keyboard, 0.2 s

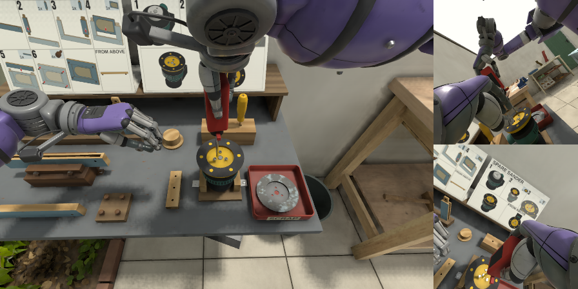R -5 233 293, -3 100 0, 6 1 100, 35, tips 6 22 123, 21 70 125, 4 74 126, -12 64 121. L -140 327 268, 64 77 1, -77 64 -1, 11, tips 15 -34 124, 24 -59 125, 6 -59 125, -10 -41 66. Base. Head 0 50. Camera 563, 0 77 64, 100 0 0

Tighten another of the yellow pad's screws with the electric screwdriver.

R> a5 f6 w4 e1 x15
